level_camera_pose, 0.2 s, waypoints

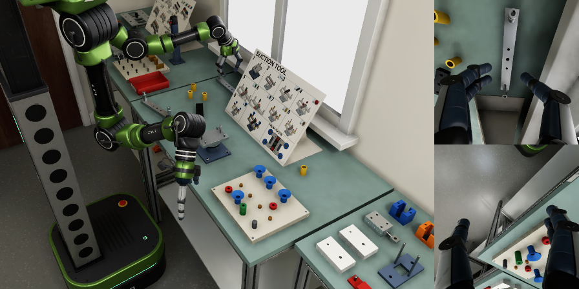R -97 886 832, 0 100 0, 19 0 98, 126, tips 0 -75 146, 12 74 147, -12 74 147. L 52 869 1603, -1 100 0, 87 0 49, 49, tips 0 33 145, 12 -33 146, -12 -33 146. Base. Camera 970, 0 63 78, 100 1 0
R476721458500600500519500598126t500500500i500500500m500500500 L513717651499600500587500549049t500500500i500500500m500500500 B500500500

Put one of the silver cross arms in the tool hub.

R476721458501600500519500598126 L513722652500600500587500550035t500488497i500511498m500511498
